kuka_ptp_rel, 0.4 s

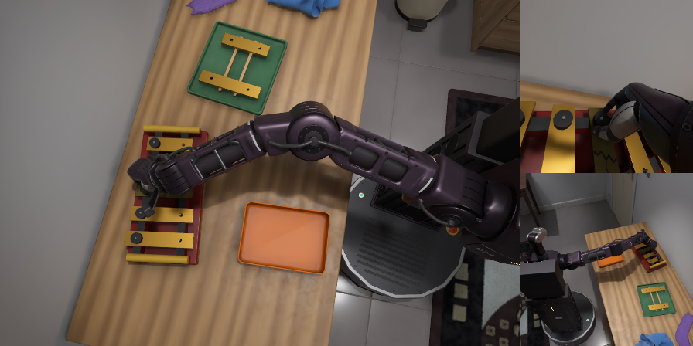R joints 9 109 -47 57 93 -44 81, 256 -781 84, 26 -8 -96, -26 -96 1, 16, tips 12 19 105, 12 60 106, 6 36 61, -8 34 54, -18 33 49. Torso joints 481. Base. Camera 315 -458 892, -23 -10 -97, -37 93 -1

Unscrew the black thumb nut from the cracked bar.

PTP_REL {A1 -27.00, A2 0.40, A3 22.42, A4 -2.80, A5 -7.10, A6 -18.55, A7 46.07}
GRIP(16.6)
SET_ring({ring_x 0.0, ring_y 0.2, ring_z 1.0})
